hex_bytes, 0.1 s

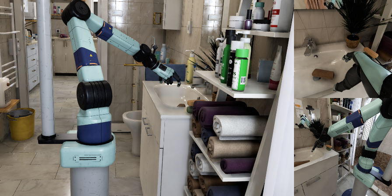R 138 317 1616, 25 82 52, 90 0 -43, 88, tips 15 -5 124, 24 98 125, 6 99 125, -10 41 66, -21 39 59. Camera 472, 1 25 97, 100 -4 0

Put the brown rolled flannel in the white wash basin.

7F97FC7CB800800800152800800800800800800800800800800800800800800800
